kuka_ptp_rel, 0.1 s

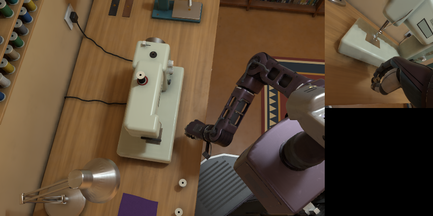R joints 51 17 -121 110 -1 -78 105, 305 41 68, 1 0 -100, 94 34 1, 14, tips 13 24 104, 20 50 105, 6 51 105, -9 34 53, -18 33 48. Torso joints 780. Camera 98 265 1253, 30 -16 -94, -59 -81 -5

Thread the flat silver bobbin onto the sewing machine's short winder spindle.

PTP_REL {A1 3.16, A2 0.70, A3 1.21, A4 2.94, A5 3.18, A6 -0.96, A7 -0.89}
GRIP(0.4)
SET_little({little_x 0.8, little_y 0.1, little_z -1.5})
